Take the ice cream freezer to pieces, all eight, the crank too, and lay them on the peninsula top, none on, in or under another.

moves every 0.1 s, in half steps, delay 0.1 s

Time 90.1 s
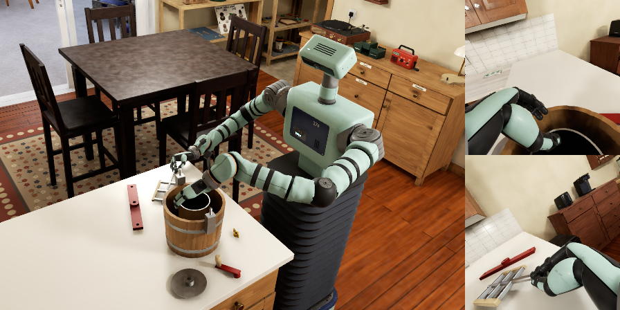C535 R462774612493524403400502507000t514536603i520540605m504539605e541748701 L478728510463586535571502571035t513484605i518437605m504437605e583702494

Rt500506498
L504498498
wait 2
Rt499494500i499498499m500503500
Rt499491501
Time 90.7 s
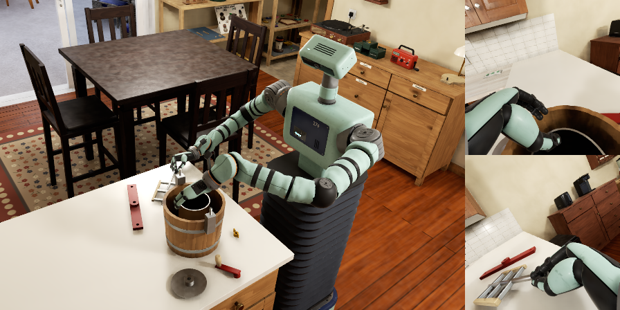C535 R463774611493524403400502507000t513535603i520540605m504539605e541748701 L478729510463586535571502571035t513484605i518437605m504437605e583702494

Rt499489502m501504501
Rt499489502m501507503
Rt499489501m501507503
Rt498489501m502507503
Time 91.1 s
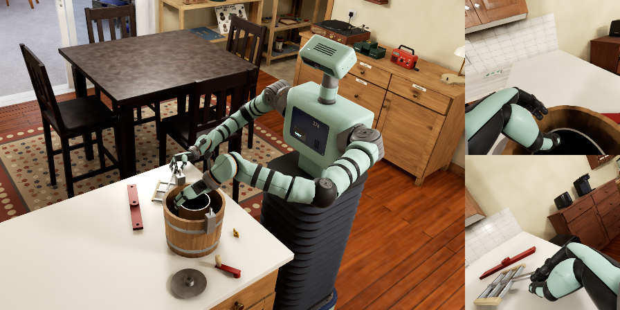C535 R463774611493524403400502507003t512525605i518536603m505544606e541747701 L478729510463586535571502571035t513484605i518437605m504437605e583702494

Rt498489500m502507502
Rt498489500m502506502
Rt498489499m500505500
Rt498489499m499504500
